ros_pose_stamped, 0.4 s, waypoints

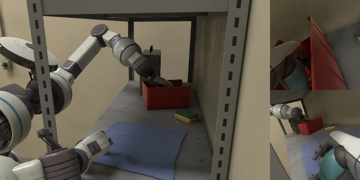R 481 -248 36, -46 66 -59, 70 68 21, 41, tips 21 27 153, 30 89 155, 6 89 154. L 709 311 14, 3 11 -99, -87 -48 -8, 0, tips 25 -43 133, 28 -67 136, 9 -56 79. Camera 752 -858 431, -17 94 -28, 98 18 -1
right_pose: {position: {x: 0.4806, y: -0.2483, z: 0.0361}, orientation: {x: -0.304, y: -0.838, z: -0.260, w: 0.371}}
right_gripper: {position: 0.0413}
right_thumb: {thumb_x: 0.0215, thumb_y: 0.0273, thumb_z: 0.1531}
right_index: {index_x: 0.0297, index_y: 0.0891, index_z: 0.1547}
right_middle: {middle_x: 0.0059, middle_y: 0.0888, middle_z: 0.1545}
left_pose: {position: {x: 0.7091, y: 0.3106, z: 0.0137}, orientation: {x: -0.860, y: 0.508, z: 0.014, w: 0.054}}
left_gripper: {position: 0.0000}
left_thumb: {thumb_x: 0.0253, thumb_y: -0.0426, thumb_z: 0.1328}
left_index: {index_x: 0.0275, index_y: -0.0667, index_z: 0.1356}
left_middle: {middle_x: 0.0085, middle_y: -0.0562, middle_z: 0.0785}

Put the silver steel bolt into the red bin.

right_pose: {position: {x: 0.4804, y: -0.2483, z: 0.0362}, orientation: {x: -0.304, y: -0.838, z: -0.260, w: 0.371}}
right_gripper: {position: 0.0415}
right_thumb: {thumb_x: 0.0214, thumb_y: 0.0276, thumb_z: 0.1528}
right_index: {index_x: 0.0297, index_y: 0.0891, index_z: 0.1543}
right_middle: {middle_x: 0.0059, middle_y: 0.0883, middle_z: 0.1540}
left_pose: {position: {x: 0.7083, y: 0.3112, z: 0.0472}, orientation: {x: -0.860, y: 0.508, z: -0.016, w: 0.055}}
left_gripper: {position: 0.0030}
left_thumb: {thumb_x: 0.0253, thumb_y: -0.0385, thumb_z: 0.1327}
left_index: {index_x: 0.0270, index_y: -0.0724, index_z: 0.1354}
left_middle: {middle_x: 0.0085, middle_y: -0.0556, middle_z: 0.0820}
